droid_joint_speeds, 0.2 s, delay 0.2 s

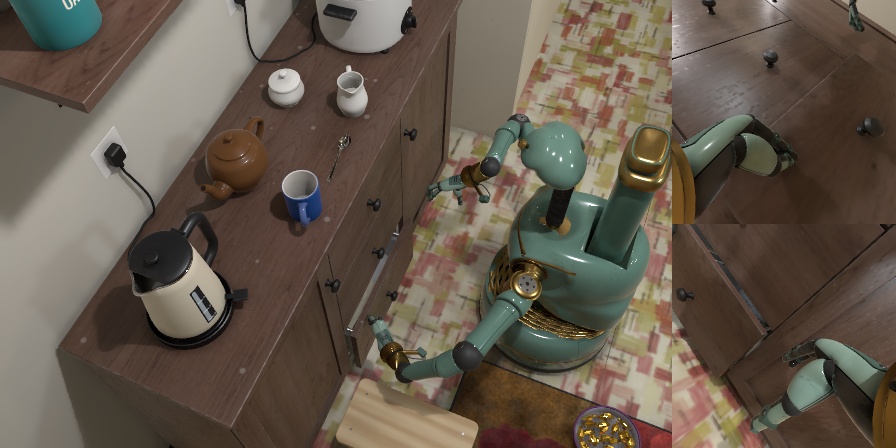R joints 85 48 106 138 54 87 -107, 374 -90 335, 13 4 -99, 96 25 13, 80, tips 13 -7 104, 18 85 105, 3 86 105. L joints 104 76 26 77 50 -55 -143, 432 332 255, 58 -41 -71, -58 40 -71, 0, tips 12 -39 103, 18 -39 104, 6 -39 104. Torso joints 28. Camera 16 1059 2068, 30 -46 -84, -90 -42 -10

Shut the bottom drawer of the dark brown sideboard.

[0.00, 0.00, 0.00, 0.00, 0.00, 0.00, 0.00, 0.02, 0.000, 0.000, 0.000, 0.000, 0.000, 0.000, 0.000, 0.000, 0.000, -0.06, -0.08, 0.03, -0.09, 0.05, -0.03, 0.03, 1.00, 0.000, 0.000, 0.000, 0.000, 0.000, 0.000, 0.000, 0.000, 0.000, 0.000]
